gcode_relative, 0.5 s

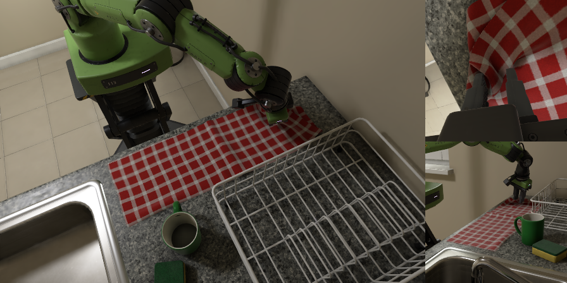R 424 371 953, -21 31 -93, 93 -23 -29, 26. Camera 772 44 1598, -47 17 -87, 43 90 -5

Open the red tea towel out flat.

G91 G1 X-20.9 Y31.2 Z25.5 A-5.6 B-9.8 C-7.0 S33.4
